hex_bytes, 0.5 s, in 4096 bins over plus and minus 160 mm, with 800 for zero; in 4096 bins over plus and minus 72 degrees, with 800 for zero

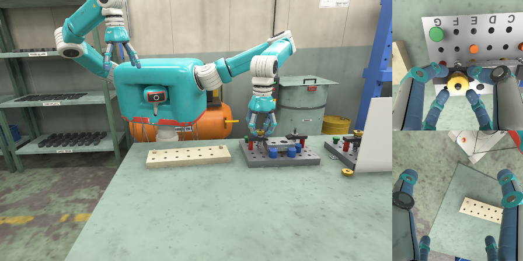R -271 75 863, 0 100 0, 93 0 -36, 126, tips 0 -73 123, 72 0 123, 0 72 123, -72 0 123. L 207 300 745, 0 100 0, 73 0 68, 39, tips 0 26 123, 26 0 123, 0 -26 123, -26 0 123. Base. Camera 395, -1 36 93, 100 4 0

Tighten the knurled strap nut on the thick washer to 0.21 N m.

800800800800800800000800800800800800800800800800800800800800800800800800800D3180079080079D8007FA80087A802877800801800800800
